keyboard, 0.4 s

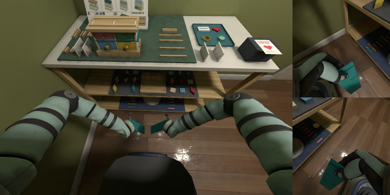R 126 716 167, -49 82 30, 85 52 -2, 1, tips 14 32 105, 19 45 105, 3 46 105. L -115 716 173, 48 82 32, 87 -50 -1, 1, tips 14 -32 104, 18 -45 105, 5 -46 105. Base. Camera 1190, -1 87 48, 100 1 0

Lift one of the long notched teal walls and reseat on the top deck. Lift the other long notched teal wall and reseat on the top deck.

R> f31 w1 x1 L> f31 w1 x1
